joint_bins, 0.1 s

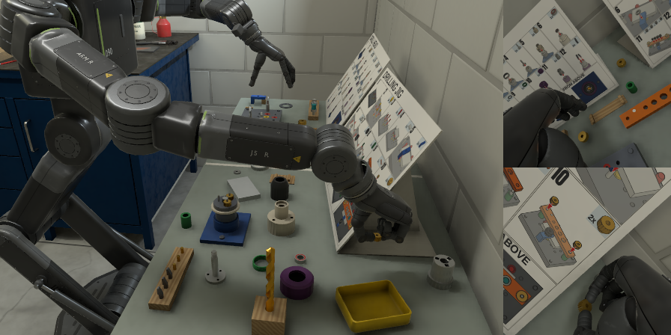R joints 69 34 -68 40 82 -45 -17, 677 -348 862, 0 0 -100, 96 27 0, 3, tips 18 33 106, 18 58 108, 7 44 66, -10 41 59, -21 41 54. L joints 73 71 -78 127 50 -70 62, 429 271 971, 0 0 -100, -100 0 0, 96, tips 15 12 123, 21 -106 124, 4 -106 125, -13 -107 122, -28 -104 102. Torso joints 325. Base. Camera 533 -983 1334, -12 88 -46, 99 13 -1

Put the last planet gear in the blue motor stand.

134 131 129 134 126 121 132 0 128 129 127 128 126 127 128 128 127 128 128 128 128 128 127 128 128 128 128 128 128 128 255 128 128 128 128 128 128 128 128 128 128 128 128 128 128 128 128 128 128 128
